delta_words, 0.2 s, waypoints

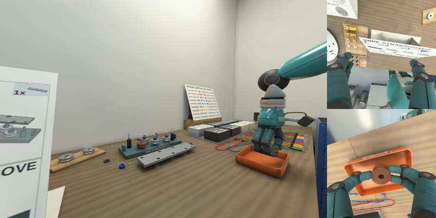R 347 158 349, 0 100 0, -91 0 -41, 31, tips 0 -27 130, 12 21 131, -12 22 131. L -464 -177 7, 0 100 0, 75 0 66, 126, tips 0 75 145, 12 -74 147, -12 -74 147. Base. Head -41 2. Camera 201, 0 4 100, 100 0 0

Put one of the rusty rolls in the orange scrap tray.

R up 1 tipaway 0 close 14t500508497i500493497m500492497 L right 0 B500500500 E501500
